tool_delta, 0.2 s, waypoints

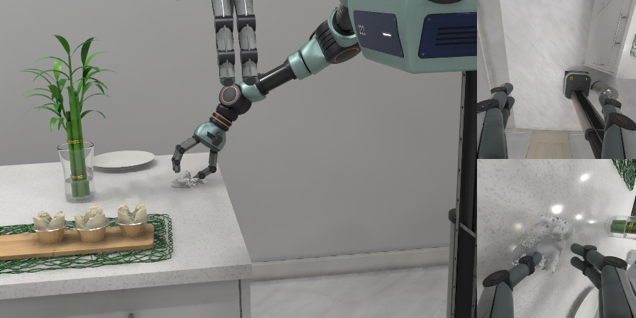R -156 471 1694, -58 79 -19, -75 -61 -24, 43, tips 0 -31 146, 12 29 147, -12 29 147. L -12 81 739, 0 100 0, -12 0 99, 126, tips 0 75 145, 12 -74 147, -12 -74 147. Camera 1415, -1 25 97, 100 4 0

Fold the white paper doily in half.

R502499504505507492501t500499501i500500500m500499500 L500501500500500500500
